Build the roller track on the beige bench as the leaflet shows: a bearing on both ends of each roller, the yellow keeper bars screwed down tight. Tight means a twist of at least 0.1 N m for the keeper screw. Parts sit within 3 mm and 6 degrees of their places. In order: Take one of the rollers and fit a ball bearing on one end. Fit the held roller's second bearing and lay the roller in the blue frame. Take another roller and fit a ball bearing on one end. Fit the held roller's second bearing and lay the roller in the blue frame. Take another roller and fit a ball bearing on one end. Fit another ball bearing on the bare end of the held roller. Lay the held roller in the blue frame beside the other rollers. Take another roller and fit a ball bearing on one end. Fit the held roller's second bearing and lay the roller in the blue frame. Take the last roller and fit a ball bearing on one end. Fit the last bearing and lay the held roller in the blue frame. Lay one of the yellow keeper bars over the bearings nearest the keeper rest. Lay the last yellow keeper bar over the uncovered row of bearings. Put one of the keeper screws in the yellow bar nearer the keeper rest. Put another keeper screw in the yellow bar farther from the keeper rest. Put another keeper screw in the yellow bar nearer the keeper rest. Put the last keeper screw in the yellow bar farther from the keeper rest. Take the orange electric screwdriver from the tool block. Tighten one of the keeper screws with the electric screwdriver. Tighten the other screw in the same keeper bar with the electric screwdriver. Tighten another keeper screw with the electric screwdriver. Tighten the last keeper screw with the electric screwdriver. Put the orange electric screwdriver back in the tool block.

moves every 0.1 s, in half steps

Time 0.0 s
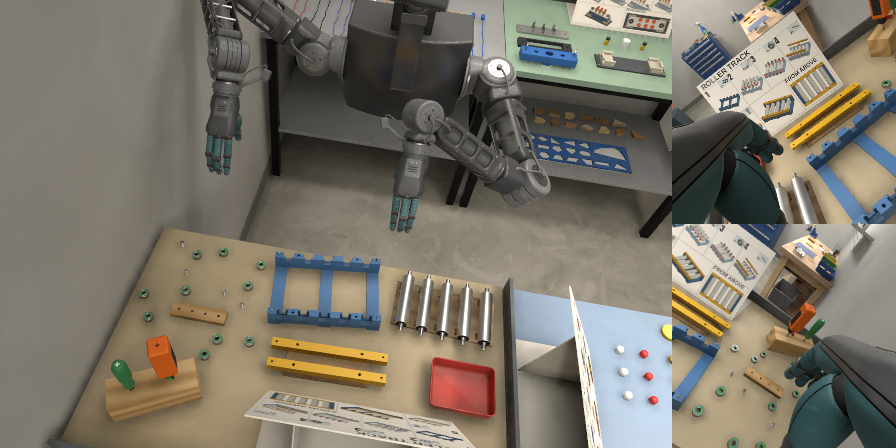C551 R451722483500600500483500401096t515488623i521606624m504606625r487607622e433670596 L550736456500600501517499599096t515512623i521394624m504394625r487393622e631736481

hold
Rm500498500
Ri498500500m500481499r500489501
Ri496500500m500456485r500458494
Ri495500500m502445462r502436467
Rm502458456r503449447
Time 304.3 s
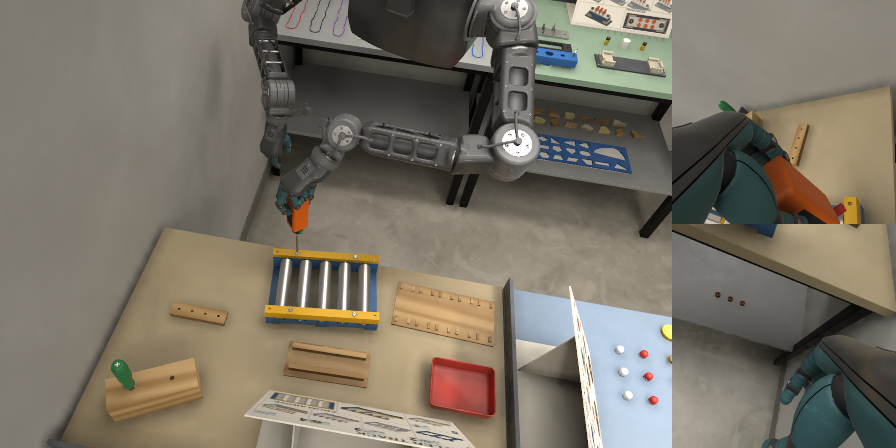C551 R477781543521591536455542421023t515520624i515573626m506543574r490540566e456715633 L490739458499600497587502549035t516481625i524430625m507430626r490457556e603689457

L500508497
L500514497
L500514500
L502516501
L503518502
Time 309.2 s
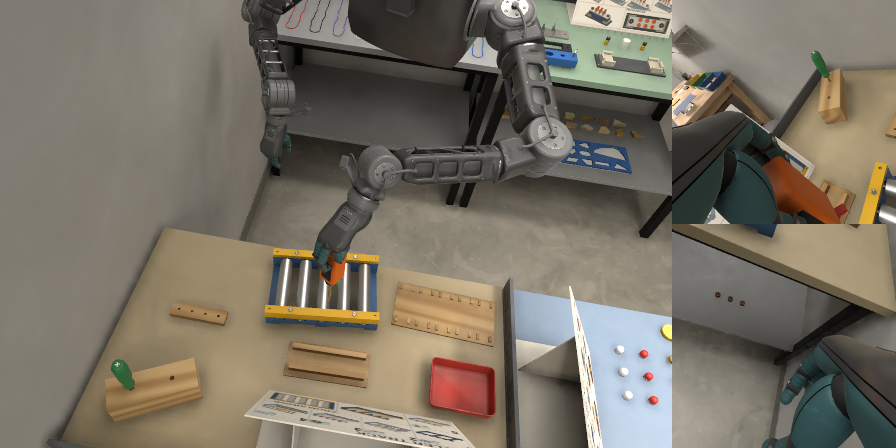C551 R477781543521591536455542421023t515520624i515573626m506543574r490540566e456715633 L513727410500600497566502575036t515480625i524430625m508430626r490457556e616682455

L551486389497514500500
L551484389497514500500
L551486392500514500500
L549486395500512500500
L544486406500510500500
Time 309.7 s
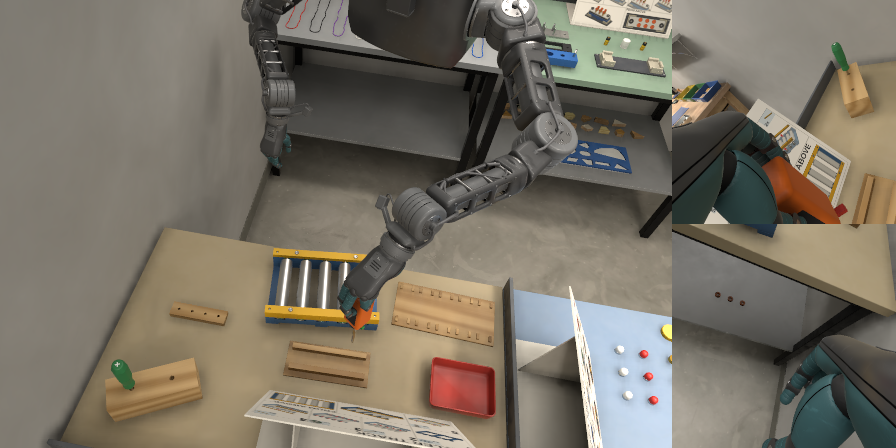C551 R477781543521591536455542421023t515520624i515573626m506543574r490540566e456715633 L525724383500600497574502567035t515480625i524430625m508430626r490457556e616679454

L536488423498508499500
L522492449
L509496477
hold
Lt506460485
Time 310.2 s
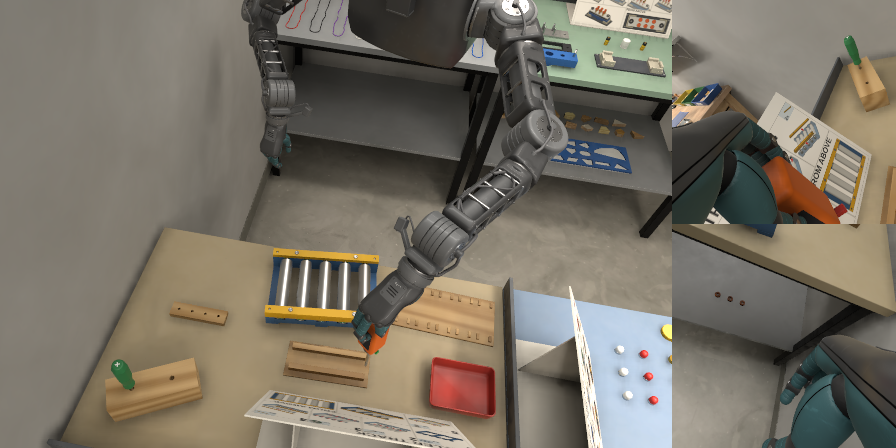C551 R477781543521591536455542421023t515520624i515573626m506543574r490540566e456715633 L531723371500600497577502564035t515480625i524430625m508430626r490457556e610677453

hold
B501501499
B505502492
B512504479
B521507464
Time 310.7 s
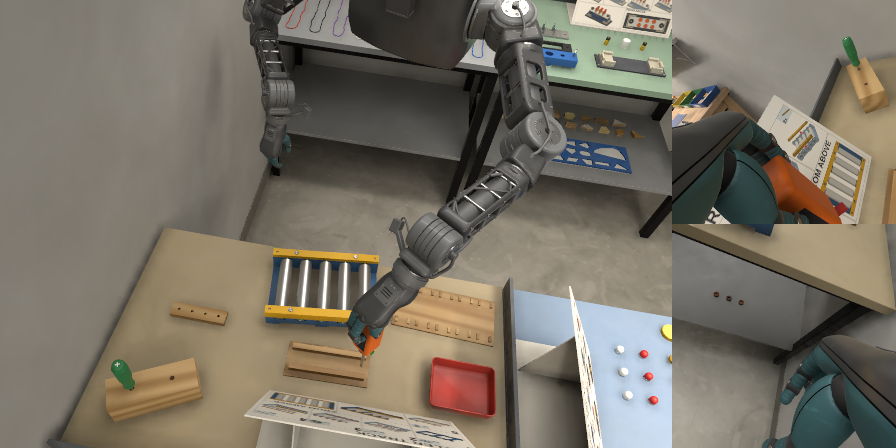C551 R477781543522591536454542422023t515520624i515573626m506543574r490540566e457715633 L528723371500600497578502563035t517480625i524429626m508430626r490457556e607677450

B529511450
B535515438
B538518429
Lt503461486i498520494m498520492 B540521423
B540523421
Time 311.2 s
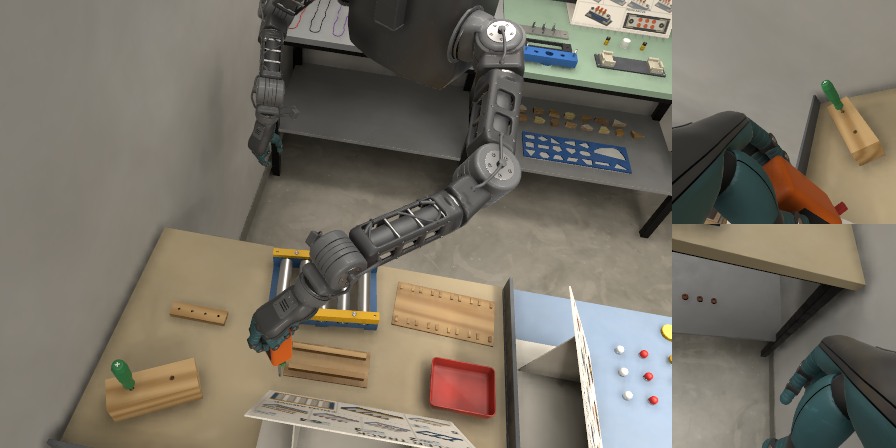C551 R469780543529591530437542435023t515520624i515573626m506543574r490540566e470715636 L479723364500600497590502544035t517480625i524429626m507430626r490457556e577677424

B537525423
B532525428
B527522437
B521519447
B515515461
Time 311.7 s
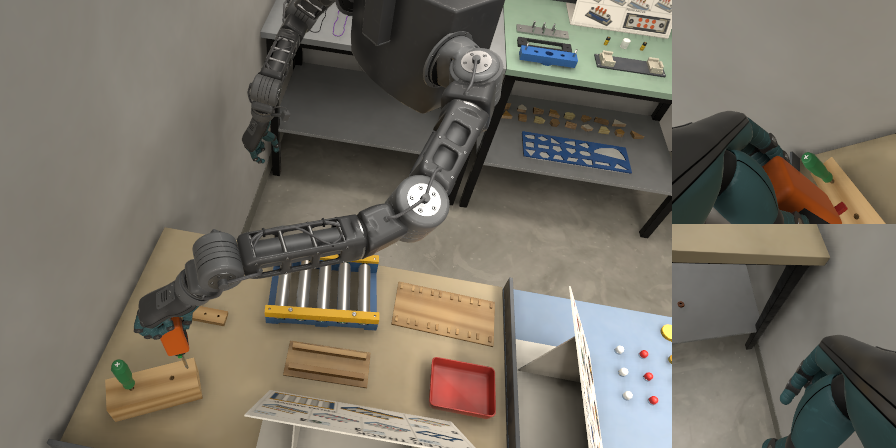C551 R465780545536591522423542452023t515520624i515573626m506543574r490540566e489715634 L433723368499600497598502521035t517480625i524429626m507430626r490457556e542677404

B509509476
hold
Lt502461486
L502500501502500501500
hold
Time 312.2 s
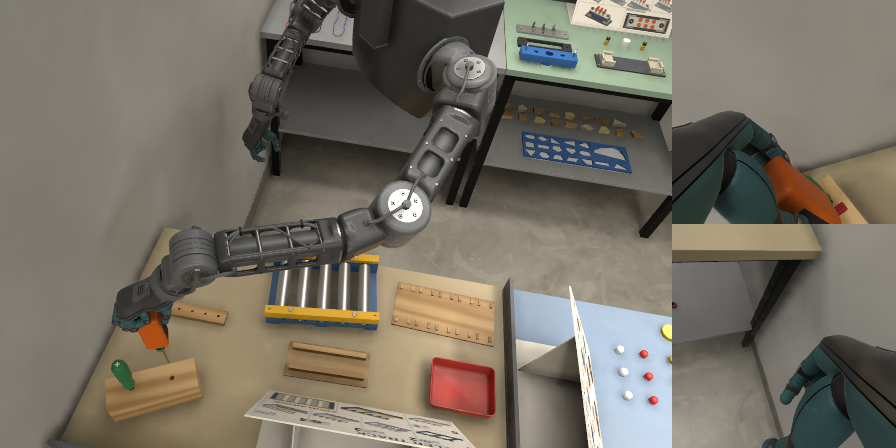C551 R466781546537591521421542455023t515520624i515573626m506543574r490540566e493715634 L426723371499600497599502517035t517480625i524429626m507430626r490457556e536677402

L498496499
hold
hold
hold
L497522493
L495548489500502500500
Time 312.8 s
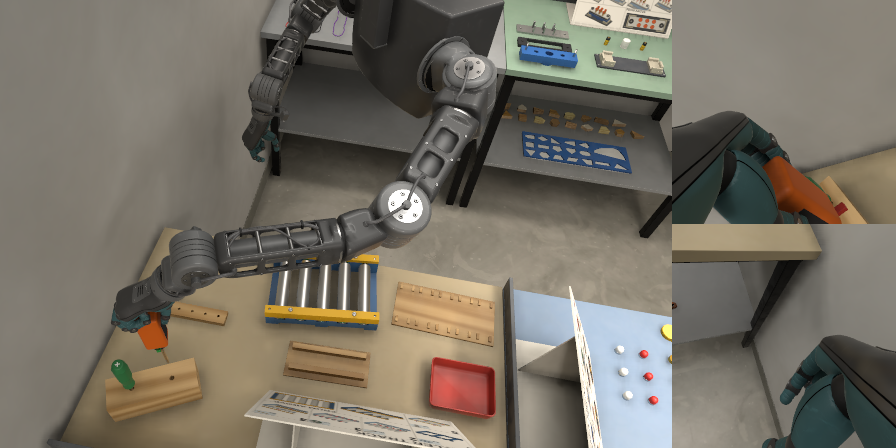C551 R465781546537591521421542455023t515520624i515573626m506543574r490540566e493715634 L426724370498600498599502517035t517480625i524429626m507430626r490457556e536678402

L496560492
L496546495
L498526496
Lt501461486
L498498499
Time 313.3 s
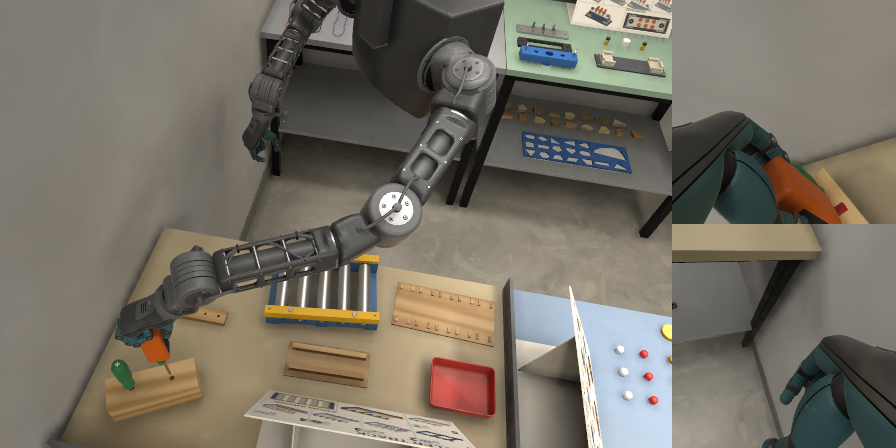C551 R466781546537591521421542455023t515520624i515573626m506543574r490540566e493715634 L425734369498600498599502516035t517480625i524429626m507430626r490457556e534681404

hold
hold
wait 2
L501498498
hold
hold
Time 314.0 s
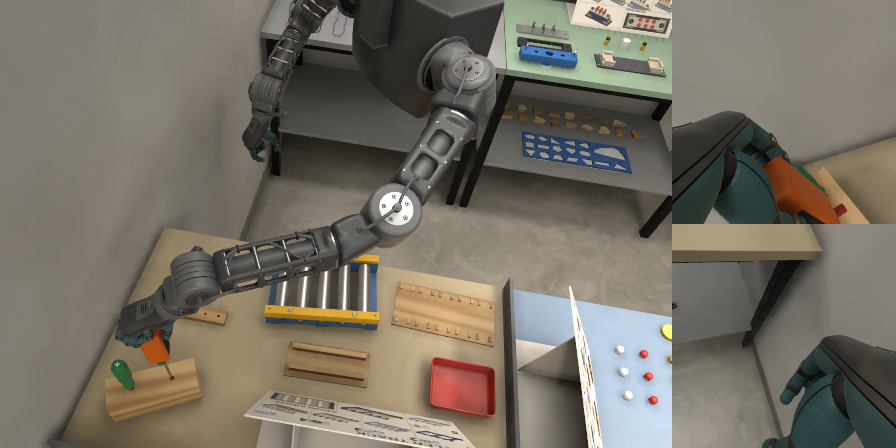C551 R465781546537591521421542455023t515520624i515573626m506543574r490540566e493715634 L425734369498600498599502516035t515480625i524430626m507430626r490457556e534681404

L500496500
hold
hold
L500506503499492502500
L502514504499486502500
L504520505496482502500
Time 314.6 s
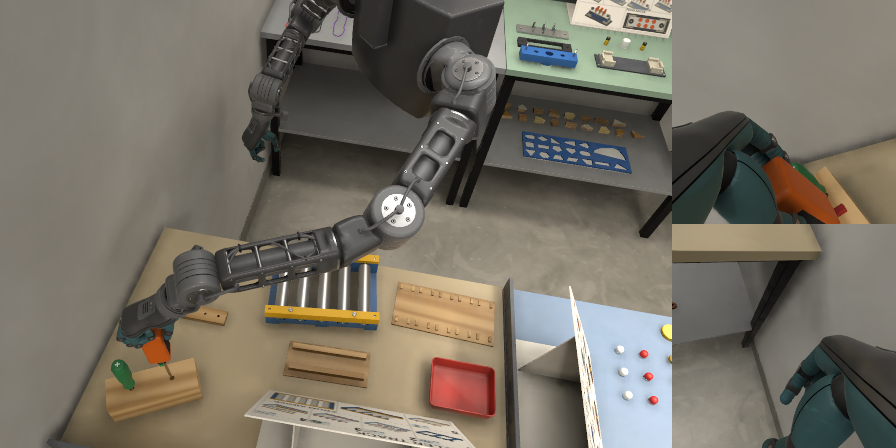C551 R465781546537591521421542455023t515520624i515573626m506543574r490540566e493715634 L426736369498600497598503521035t515480625i524430626m507430626r490457556e535682404

L500520503496484502500
R498500499 L499524502
L498528499t504461486m499520491
L498536499
L498540499
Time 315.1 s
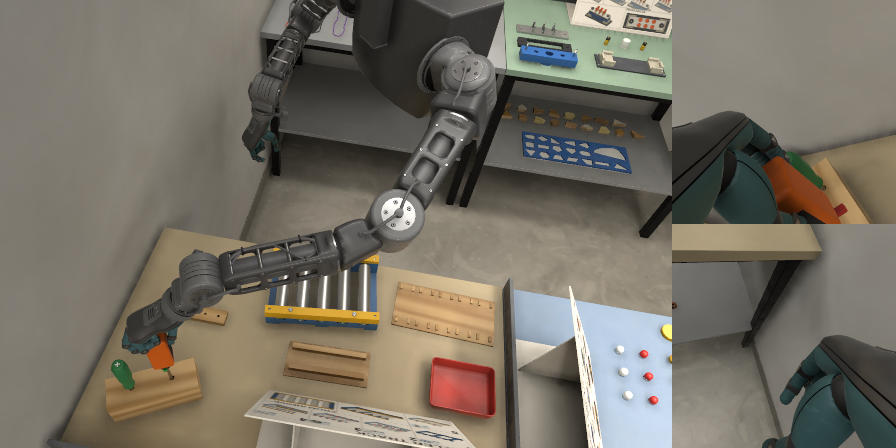C551 R465781546537591521421542455023t515520624i515573626m506543574r490540566e493715634 L426743369497600495596504528035t515480625i524430626m507430626r490457556e536685405

L500546500
L500544500
L500536500
L498524499
L498512499
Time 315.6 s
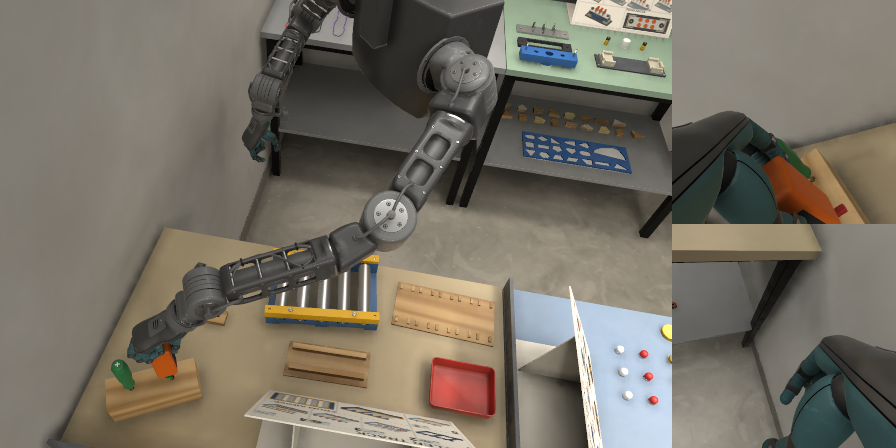C551 R465781546537591521421542455023t515520624i515573626m506543574r490540566e493715634 L426753370497600495596504527035t515480625i524430626m507430626r490457556e534689407

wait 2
L500498500
hold
L500500500t502479495i499510498m499511496
Lt499500500i500501500m500501500
Lt500502500i500498500m500498500
Lt500503500i500496500m500496500
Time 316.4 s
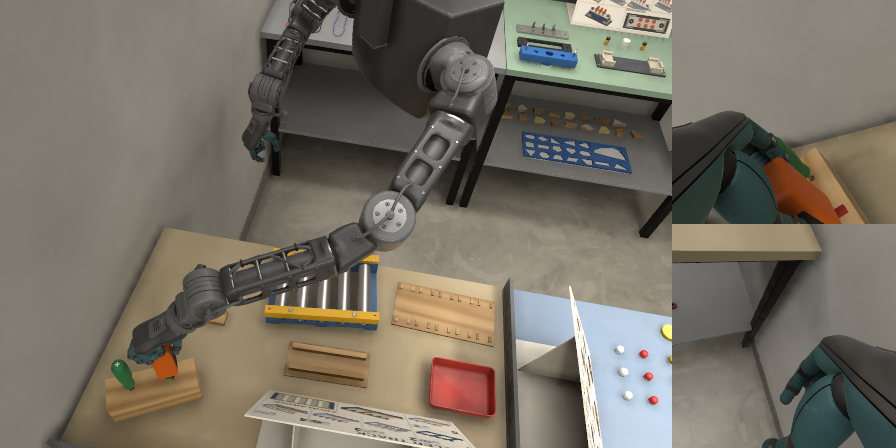C551 R465781546537591521421542455023t515520624i515573626m506543574r490540566e493715634 L426754370497600495596504527039t515483625i524429626m507429626r490457556e533689408

Lt500507499i500489499m500490499r500501503
Lt500512499i500485500m500486499r500501505
Lt500508500i500491500m499490500r500503506
Lt500503500m499495500r500502506
Lt500499500m499500500r500501505
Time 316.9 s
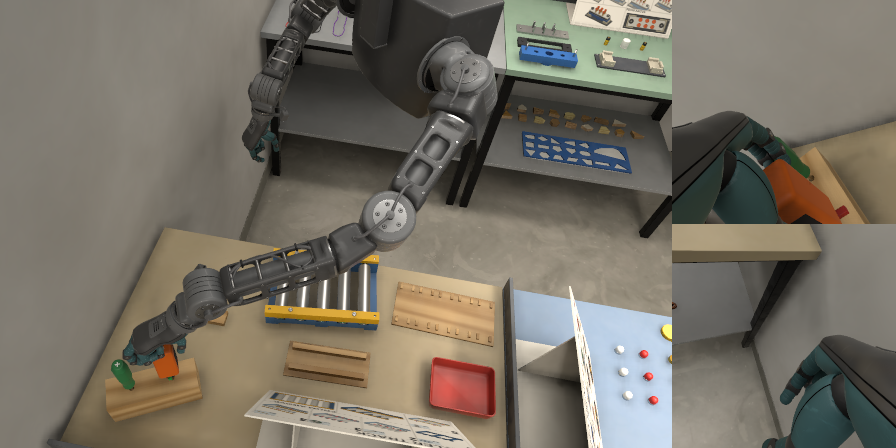C551 R465781546537591521421542455023t515520624i515573626m506543574r490540566e493715634 L426754370497600495596504527063t515493624i524415626m506415626r490460562e534689408

Lt500498500
L500492500r500499502
L500478500
L500454497r500500501e509476484
L500434497
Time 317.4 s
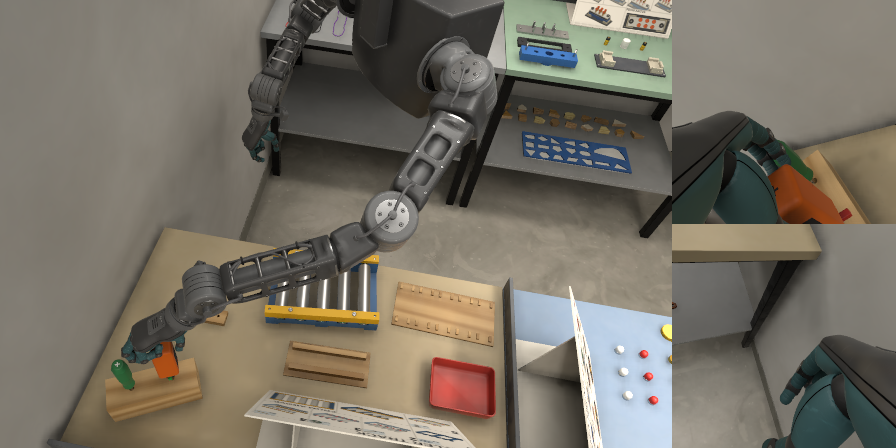C551 R465781546537591521421542455023t515520624i515573626m506543574r490540566e493715634 L426750370497600495596504527061t515491624i524415626m506415625r490460566e535688406

L509420501
L524420508
L547436514
L569462520
L586484525
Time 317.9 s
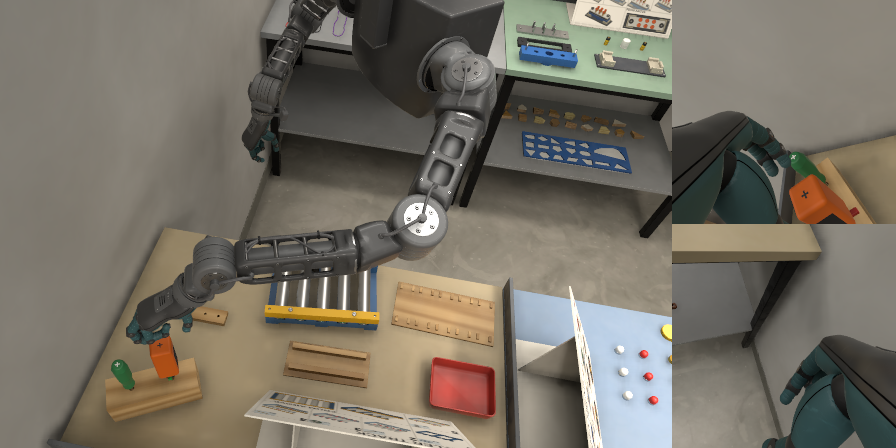C551 R465781545537591521421542455023t515520624i515573626m506543574r490540566e493715634 L434733372497600495596504528061t515491624i524415626m506415625r490460566e547682398

L590492526
L580494523e584486477
L560496519
L539496511
L518498506
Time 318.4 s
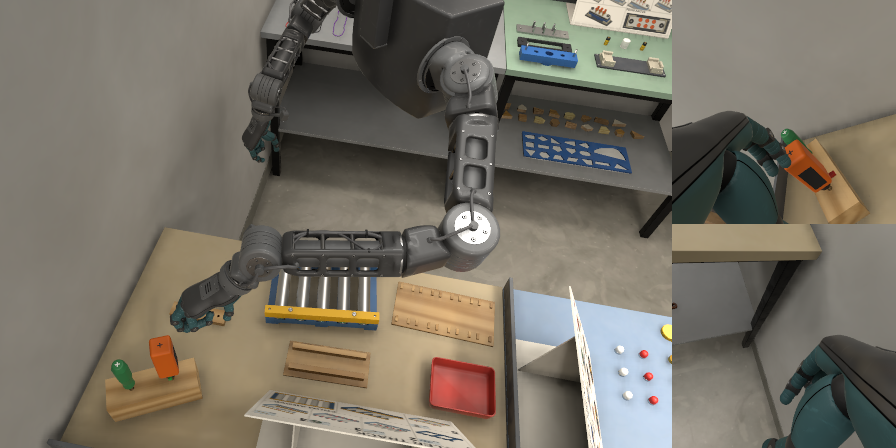C551 R465781546537591521421542455023t515520624i515573626m506543574r490540566e493715634 L451731377497600495596505527061t515491624i524415626m506415625r490460566e567680393

hold
hold
hold
hold
hold
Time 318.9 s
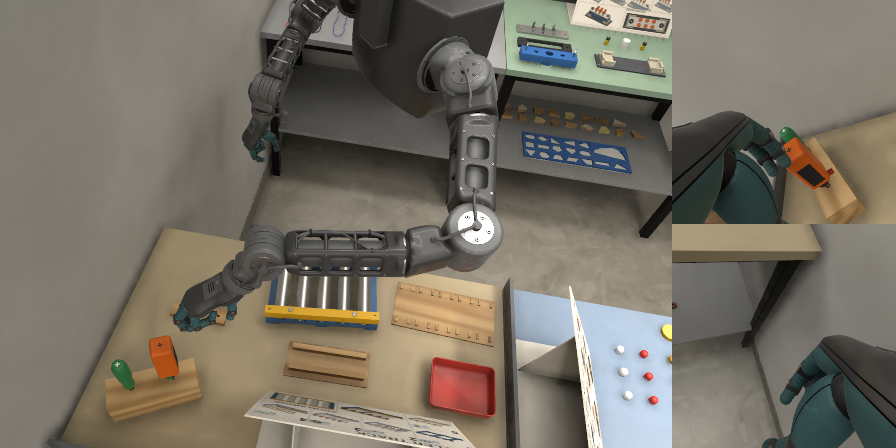C551 R465781546537591521421542455023t515520624i515573626m506543574r490540566e493715634 L452731377497600495596504527061t515491624i524415626m506415625r490460566e567680392

hold
hold
hold
hold
hold
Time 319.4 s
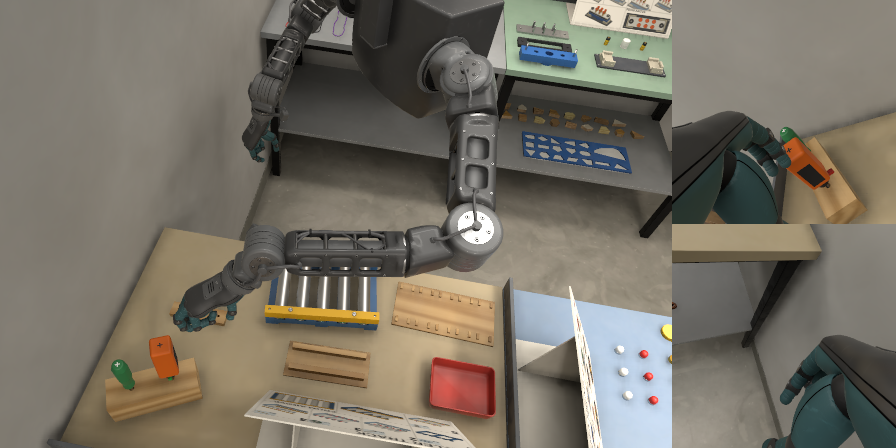C551 R465781546537591521421542455023t515520624i515573626m506543574r490540566e493715634 L452731377497600495596504527061t515491624i524415626m506415625r490460566e567680392

done
